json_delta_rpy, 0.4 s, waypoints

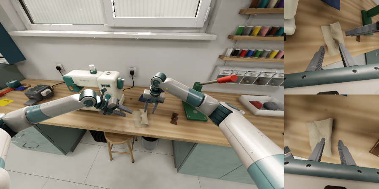R 630 18 72, 5 16 -99, 0 -99 -16, 44. L 571 162 93, 35 -59 -73, 0 -77 63, 48. Base. Camera 141 13 588, 79 9 -61, 11 -99 0

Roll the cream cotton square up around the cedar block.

{"right": {"position": {"x": 10.1, "y": 33.7, "z": -23.7}, "rotation": {"roll": -9.2, "pitch": 2.8, "yaw": 0.4}, "grip": 0.37}, "left": {"position": {"x": 0.2, "y": 1.3, "z": 0.3}, "rotation": {"roll": -0.8, "pitch": -0.1, "yaw": -0.2}, "grip": 0.39}}
